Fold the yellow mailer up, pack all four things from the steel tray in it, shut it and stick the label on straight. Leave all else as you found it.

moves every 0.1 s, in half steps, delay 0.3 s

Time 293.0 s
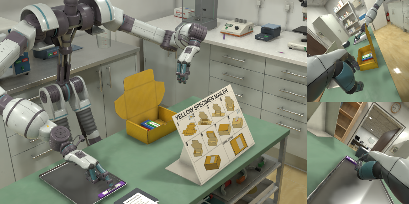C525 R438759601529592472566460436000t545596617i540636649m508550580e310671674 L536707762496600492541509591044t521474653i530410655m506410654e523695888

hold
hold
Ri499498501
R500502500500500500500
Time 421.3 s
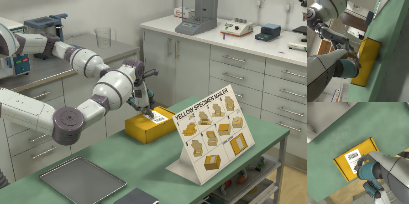C525 R492720723533549581484587454000t544596617i539633651m507550581e416691603 L482740743567574497468533589000t544404617i540364650m507450580e348677828

Ri501516493
R501506497 L502504503
R499496496 L502492503
R501480494i501516493e498504504 L503476505
R500466493i501512494e497504507 L502460506
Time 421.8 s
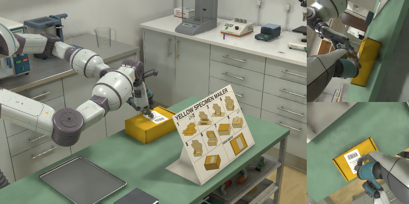C525 R492720723533549581484587454000t544596617i539634651m507550581e416691603 L482740743567574497468533589000t544404617i540364650m507450580e348677829

R493456490502498499500i501508495e496504498 L499450510i499500500
R483458482502496492500i500492504e493506478 L498452516i498496499
R473464470503496483500i500488506e486516454 L498456526
R463466455504494481500i500487506e480524434 L501454538i499497499
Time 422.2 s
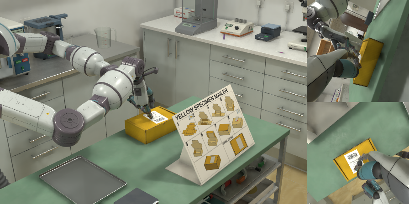C525 R492714722532549581483587454000t544596617i540649643m507550581e416691603 L482734744567574498468531590000t544404617i543368651m507450580e347674830

R451466441504492478500e471532421 L503452548
R441464433505490475500e452560428 L503452558
R435466428507490474500e433590443 L503452565
R433468425507490474500e420610460 L501454569
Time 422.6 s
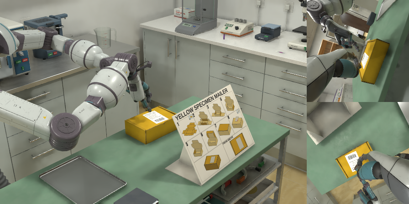C525 R486706715535544583494589455000t544596617i540638649m507550581e412695592 L482724750567574499468530590000t544404617i541364650m507450580e344667832

R435472423506490472500e415608466 L502458568
R438474426506490472500e421578450 L506460566
R443476432506492472500 L506466559
R449480438507492474500 L504472553
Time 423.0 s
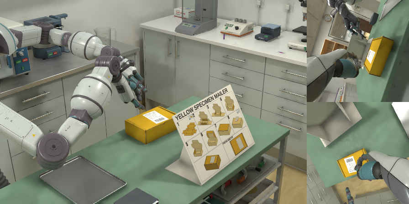C525 R473698700536534587514590458000t544596617i541636649m507550581e398714582 L483714763567574499468530590000t544404617i540364650m507450580e339661835

R458488451506492479500 L501482540
R472492466505492482500 L501486531
R486496483503494486500 L501492519
R496502493
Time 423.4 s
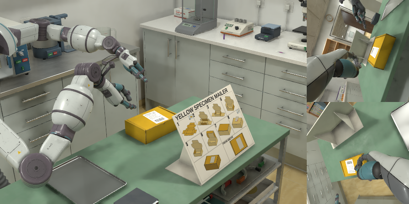C525 R461692686537524590534586463000t544596617i541636649m507550581e385721568 L483706775567574498468531590000t544404617i540364650m507450580e336657836

hold
hold
hold
hold
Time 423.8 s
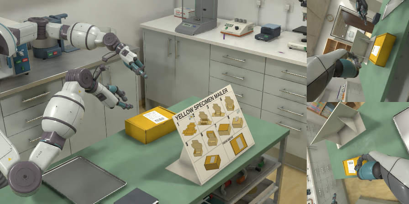C525 R459691684536521591541584465000t544596617i541636649m507550581e382722564 L483705778567574498468531590000t544404617i540364650m507450580e335656836

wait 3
R500500500 L500502500
hold
hold
Rt500498503i499500501
Rt498481519i496498502m500498514
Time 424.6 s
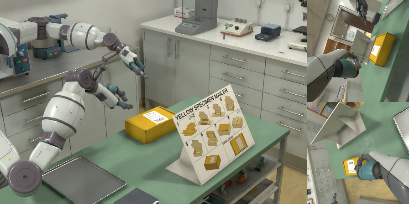C525 R459691684536520591541584465000t544596617i541636649m507550581e382722564 L483705777567574499468530590000t544404617i540364650m507450580e335656836

Rt491443537i493496503m500514549
Rt483413533i492494503m499553568
Rt483416514i494495502m499578553
Rt486448499m499563522
Rt492474494m499531502
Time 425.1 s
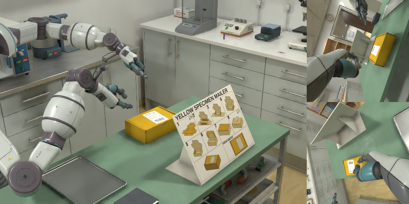C525 R459691684536520591541584465036t536542654i533633652m507564633e382722564 L483705777567574499468530590000t544404617i540364650m507450580e335656836

Rt496489497m500511499
hold
Rm500502500
Lt500508510i498501501m500501506
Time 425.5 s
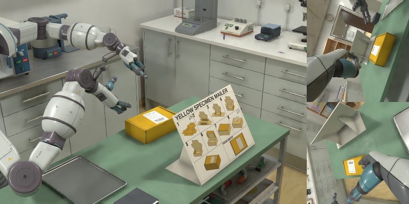C525 R459691684536520591541584465119t522490653i530630653m506627655e382722564 L483705777567574499468530590000t544404617i540364650m507450580e335656836

Lt496531528i495503502m500498531
Lt488576538i492505503m499468563
Lt484586526i492505503m498429564
Lt484567507i495504502m499434538
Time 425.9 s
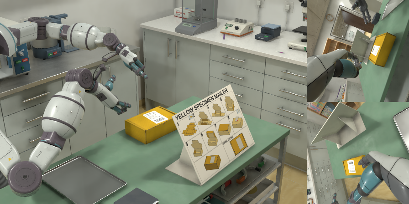C525 R459691684536520591541584465119t521486652i530630653m506630655e382722564 L483705777567574499468530590000t544415630i538365651m507452591e335656836

Lt488535496m500461509
Lt493520495m500479499
hold
hold
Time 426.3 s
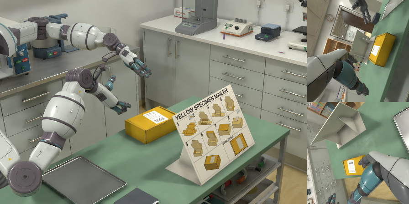C525 R459691684536520591541584465119t521486652i530630653m506630655e382722564 L483705777567574499468530590105t525502655i530370654m506383655e335656836

hold
hold
hold
hold
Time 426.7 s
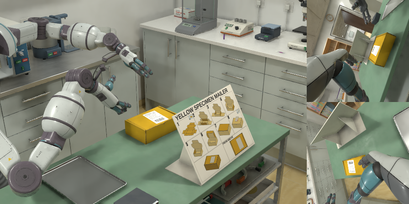C525 R459691684536520591541584465119t521486652i530630653m506630655e382722564 L483705777567574499468530590119t522513652i530370654m506370654e335656836

hold
hold
hold
hold
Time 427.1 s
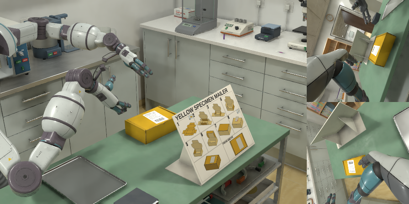C525 R459691684536520591541584465119t521486652i530630653m506630655e382722564 L483705777567574499468530590119t522513652i530370654m506370654e335656836

hold
hold
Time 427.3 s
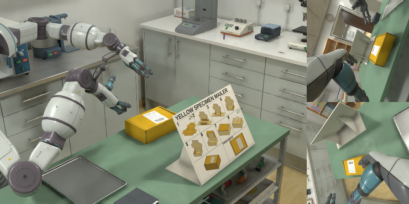C525 R459691684536520591541584465119t521486652i530630653m506630655e382722564 L483705777567574499468530590119t522513652i530370654m506370654e335656836

hold
hold
hold
hold
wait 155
done
